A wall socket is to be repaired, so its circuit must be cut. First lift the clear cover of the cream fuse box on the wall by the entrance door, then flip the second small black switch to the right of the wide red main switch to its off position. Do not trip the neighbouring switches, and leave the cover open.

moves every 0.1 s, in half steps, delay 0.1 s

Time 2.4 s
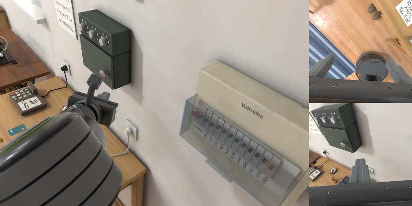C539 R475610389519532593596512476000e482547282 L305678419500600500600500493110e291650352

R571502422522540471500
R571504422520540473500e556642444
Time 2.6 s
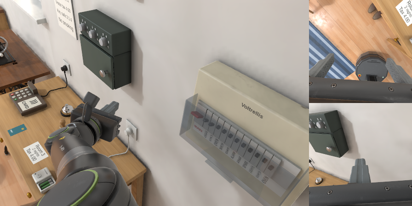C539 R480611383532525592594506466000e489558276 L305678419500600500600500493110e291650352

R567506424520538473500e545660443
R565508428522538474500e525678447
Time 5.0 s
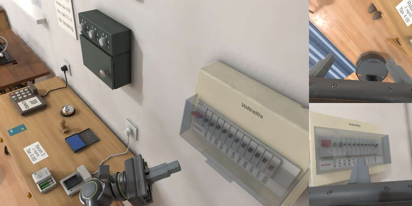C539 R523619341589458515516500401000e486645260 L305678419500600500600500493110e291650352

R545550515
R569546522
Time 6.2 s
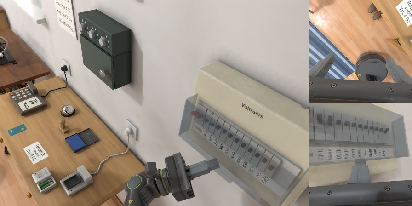C539 R549626348589456513514500401000e487643269 L305678419500600500600500493110e291650352

R455450459502512487500
R453438455501514484500
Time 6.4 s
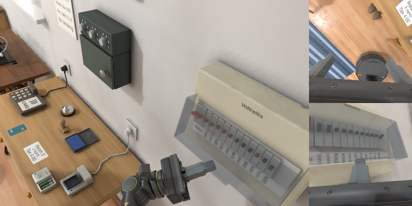C539 R545623345588453510511500401000e487642266 L305678419500600500600500493110e291650352

R455426459502516482500
R460416462502516482500
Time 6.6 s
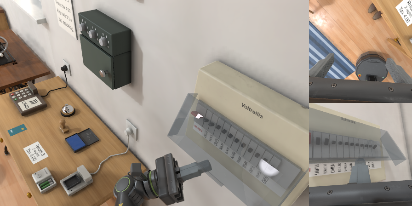C539 R540616340586449506506500400000e489639264 L305678419500600500600500493110e291650352

R471412471500516481500
R482412481499516483500
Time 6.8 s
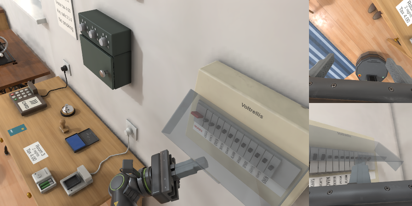C539 R537610337583445501502500400000e492634263 L305678419500600500600500493110e291650352

R492418490501512488500
R498426496500506493500
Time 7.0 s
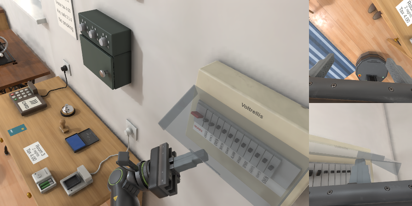C539 R534598335578438496494500400000e494627263 L305678419500600500600500493110e291650352

R502438501501502496500
R505448503
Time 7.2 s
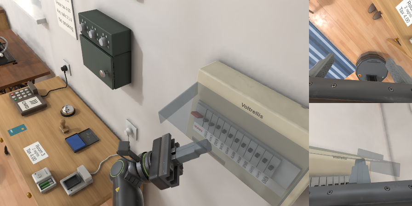C539 R534592335577437494492500400000e496621265 L305678419500600500600500493110e291650352

R505460503
R502472501
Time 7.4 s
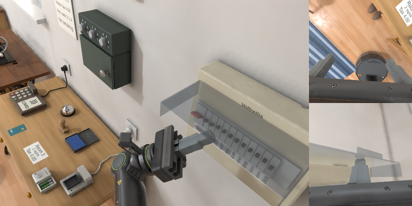C539 R535585336576436493492500400000e497616266 L305678419500600500600500493110e291650352

R499486497
hold
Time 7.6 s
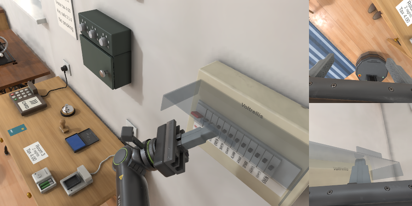C539 R536582336576436493492500400000e498613266 L305678419500600500600500493110e291650352

hold
hold
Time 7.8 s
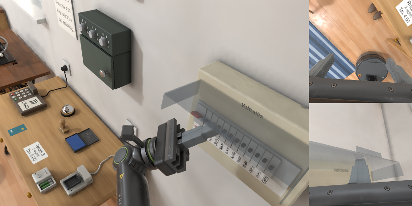C539 R536582336576436493492500400000e498613266 L305678419500600500600500493110e291650352

R499508509499494504500
R500520522498488511500
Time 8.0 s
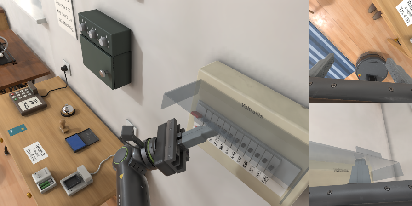C539 R536582336576435494492500400000e498613266 L305678419500600500600500493110e291650352

R502530533499482516500
R504536541498476518500
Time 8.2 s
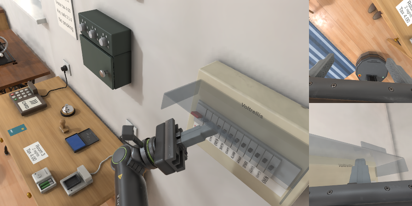C539 R537585340580440499498499400000e498615267 L305678419500600500600500493110e291650352

R505536547497474519500
R508532546497476522500
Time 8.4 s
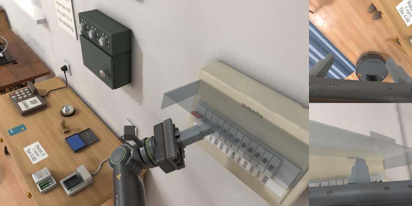C539 R537590345584446507507498400000e497619268 L305678419500600500600500493110e291650352

R509528544497476522500
R510526543497476519500
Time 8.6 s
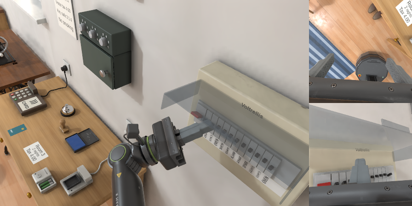C539 R539593351587453515517498401000e496621269 L305678419500600500600500493110e291650352

R510520533497480515500
R507512522498484513500
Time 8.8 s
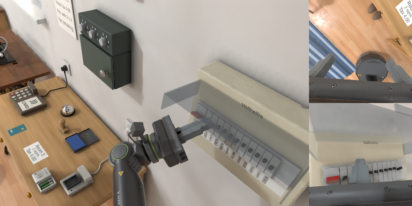C539 R540597356588460524525499403000e496621269 L305678419500600500600500493110e291650352

R504506512498488511500
R500500507498492506500
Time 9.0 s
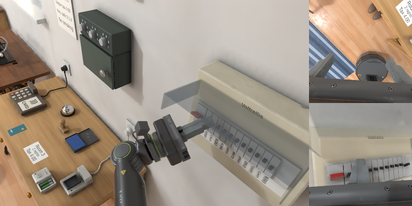C539 R541598358589464529530500405000e497619269 L305678419500600500600500493110e291650352

hold
R497498498
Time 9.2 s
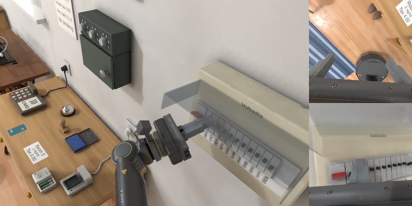C539 R541598359589466531533500406000e497618269 L305678419500600500600500493110e291650352

R498498496
hold
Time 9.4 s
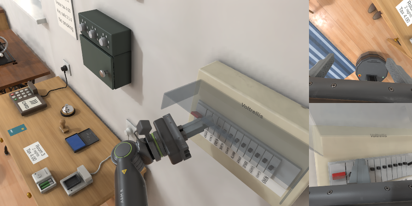C539 R541598360589466531533500406000e497618269 L305678419500600500600500493110e291650352

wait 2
R496496495
R496496492
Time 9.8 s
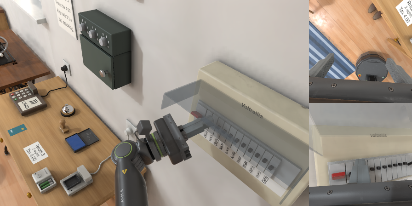C539 R541598359589466531533500406000e497618269 L305678419500600500600500493110e291650352

hold
hold
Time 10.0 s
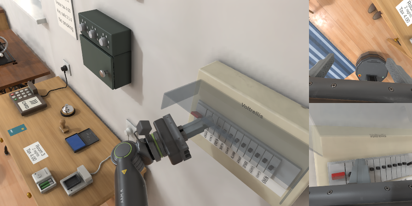C539 R541598359589466531533500405000e497617268 L305678419500600500600500493110e291650352

hold
R500502500
R502506501502500501500
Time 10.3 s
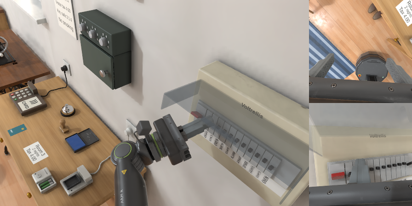C539 R541598359589466531533500405000e497617268 L305678419500600500600500493110e291650352

R501510498
R499512497
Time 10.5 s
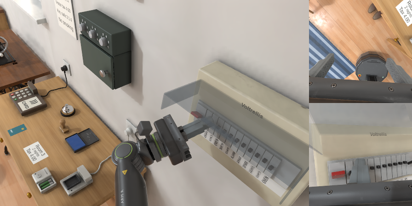C539 R542599360589466531533500406000e497619269 L305678419500600500600500493110e291650352

R499516497
R501518498
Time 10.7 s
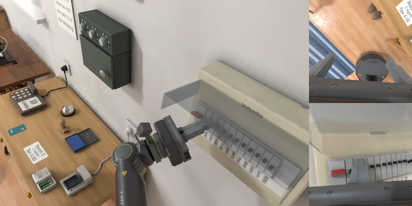C539 R542600359589465531533500405000e496621269 L305678419500600500600500493110e291650352

R504512501
R503504499
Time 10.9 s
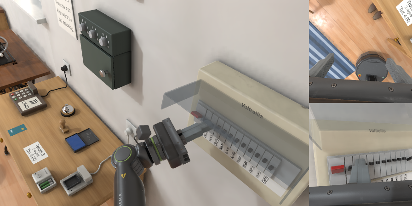C539 R541602359589466531533500405000e496623269 L305678419500600500600500493110e291650352

hold
hold
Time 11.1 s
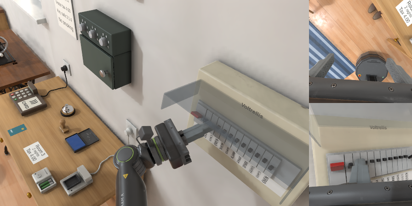C539 R543603360589466531533500405000e496623269 L305678419500600500600500493110e291650352

hold
hold
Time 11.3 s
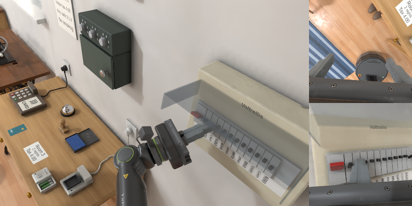C539 R543603360589466531533500405000e496623269 L305678419500600500600500493110e291650352

hold
R497498498
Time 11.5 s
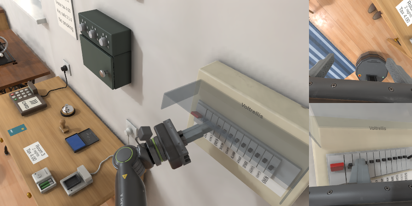C539 R542603359589466531533500406000e496623269 L305678419500600500600500493110e291650352

hold
hold
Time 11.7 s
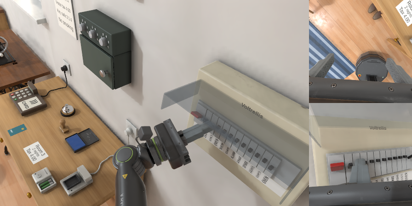C539 R542603360589466531533500405000e496623269 L305678419500600500600500493110e291650352

hold
R482498488
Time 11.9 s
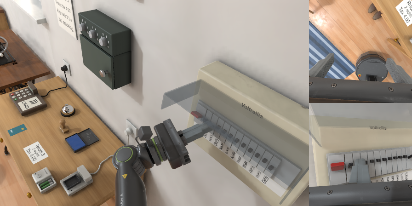C539 R542603360589466531533500405000e496623269 L305678419500600500600500493110e291650352

R464504481
R443512474
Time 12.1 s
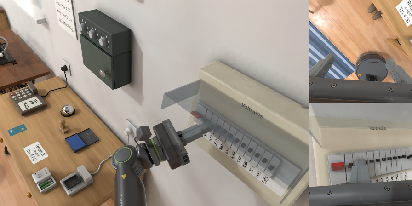C539 R541603359589466531533500406000e496623268 L305678419500600500600500493110e291650352

R427518469500500500540
R420524469500500500540
